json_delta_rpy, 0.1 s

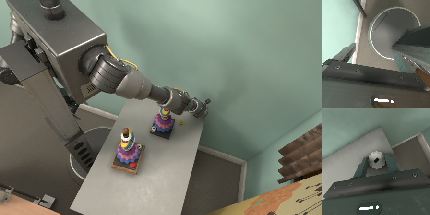R 622 -408 757, 49 12 -86, 22 -97 0, 48. L 44 164 669, 30 -22 -93, -86 -48 -16, 110. Base. Camera -161 -681 1967, 42 33 -84, 72 -69 9

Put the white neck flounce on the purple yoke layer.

{"right": {"position": {"x": 0.1, "y": -0.2, "z": 3.4}, "grip": 0.40}}
